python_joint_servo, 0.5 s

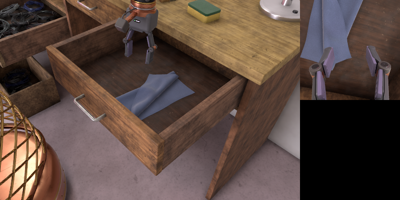R joints 119 23 -27 8 15 26 -46, 121 -614 744, -10 8 -99, 44 90 2, 55. Torso joints 536. Camera -506 -659 1188, 71 1 -71, 3 -100 2
arm.servo_j([2.076, 0.394, -0.476, 0.147, 0.256, 0.446, -0.800])
arm.gripper.move(0.055)
torso.move(0.536)

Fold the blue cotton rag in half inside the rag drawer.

arm.servo_j([1.975, 0.487, -0.414, 0.115, 0.086, 0.395, -0.964])
arm.gripper.move(0.020)
